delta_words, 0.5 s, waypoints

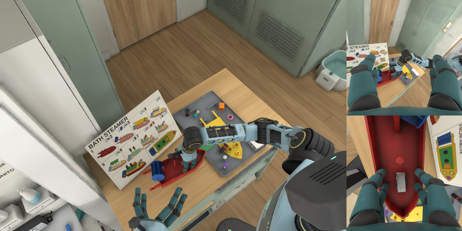R -15 1092 447, -17 99 1, -42 -8 90, 61, tips 19 -47 137, 19 31 138, -19 31 138, -19 -45 138. L -81 748 199, 20 18 96, 92 -38 -12, 112, tips 19 66 131, 19 -66 131, -19 -66 131, -19 66 131. Base. Camera 1241, -5 85 53, 100 6 0

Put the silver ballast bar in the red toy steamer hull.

R left 34 down 33 near 29 ccw 13 open 51t500451475i500573464m500573464r500441464 L right 0 tipaway 0 B500500500
